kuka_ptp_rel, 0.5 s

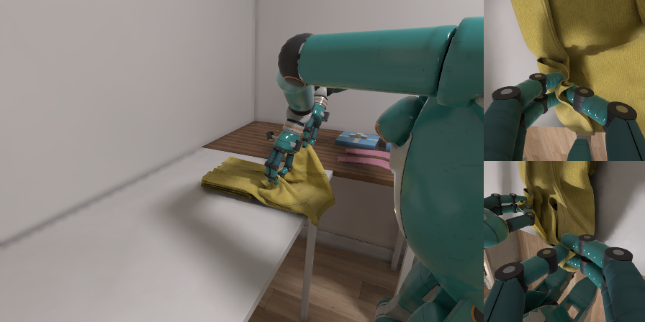R joints 55 82 -62 106 -55 51 -75, 416 -229 916, 5 67 -74, 5 -75 -66, 0, tips 0 -3 142, 12 4 145, -12 7 146. L joints 103 7 -102 70 -90 80 -25, 448 -52 855, 18 32 -93, -30 -88 -36, 0, tips 0 6 142, 12 -8 145, -12 -7 145. Torso joints 487. Base. Camera 158 694 1229, 44 -82 -37, -88 -48 -1

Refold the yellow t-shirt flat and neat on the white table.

L: PTP_REL {A1 1.95, A2 2.29, A3 1.49, A4 6.48, A5 -1.65, A6 -2.43, A7 -3.75}
